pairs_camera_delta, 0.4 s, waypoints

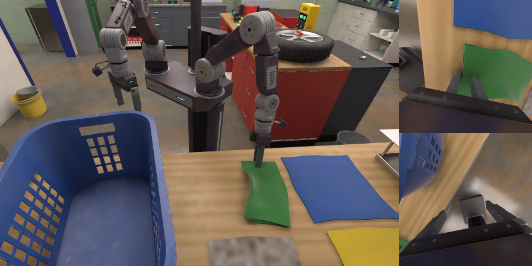R -285 -105 857, -1 78 63, -76 -41 50, 110. L 243 122 889, -3 92 40, -7 40 -91, 27. Camera 1570, 1 -78 -63

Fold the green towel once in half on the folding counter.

R: position x=+0 y=+1 z=-1 rotation rx=+0.1 ry=+0.0 rz=+0.0 | L: position x=+1 y=+2 z=-1 rotation rx=-0.7 ry=-0.1 rz=+0.1 grip=-4
